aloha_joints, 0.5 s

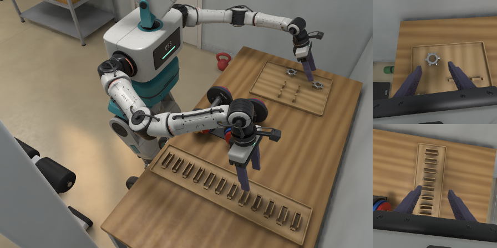R joints 94 34 -63 54 69 -101 18, 654 -339 199, 27 -2 -96, -3 -100 1, 76. L joints 76 46 -62 64 -117 73 -159, 695 412 83, 51 5 -86, 11 -99 0, 75. Torso joints 321. Base. Camera 713 -831 988, -33 56 -76, 87 49 -1
[1.327, 0.803, -1.078, 1.123, -2.049, 1.270, -2.776, 0.59, 1.643, 0.587, -1.101, 0.939, 1.199, -1.754, 0.306, 0.59, 0.321, 0.000, 0.000, 0.000]

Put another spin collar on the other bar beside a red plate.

[1.312, 0.731, -1.091, 0.966, -2.062, 1.173, -2.857, 0.59, 1.643, 0.586, -1.101, 0.939, 1.200, -1.755, 0.307, 0.59, 0.321, 0.000, 0.000, 0.000]
